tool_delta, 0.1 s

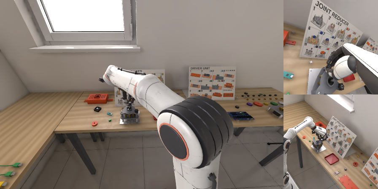R -89 468 603, 0 100 0, 47 0 88, 17, tips 22 51 176, 34 87 178, 9 89 178, -14 57 92, -30 56 83. Base. Camera 586, 0 56 83, 100 0 0

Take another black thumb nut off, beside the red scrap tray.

R500500500500500499484t501514495i498491497m500493497r500500496l501501496 B500500500
